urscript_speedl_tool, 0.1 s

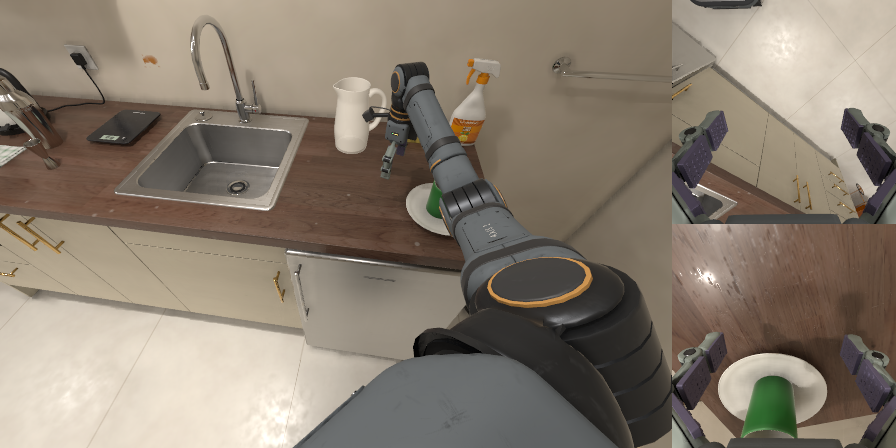R 159 485 626, 0 100 0, 47 0 88, 106. L -478 318 1, 0 100 0, -80 0 -60, 106. Camera 574, 0 76 65, 100 0 0

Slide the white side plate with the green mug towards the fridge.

speedl(in_tool([0.016, 0.014, -0.058, 0.00, 0.00, 0.00]), a=5) # right
rq_move(0) # right
speedl(in_tool([0.000, 0.000, 0.000, 0.00, 0.00, 0.00]), a=5) # left
rq_move(0) # left
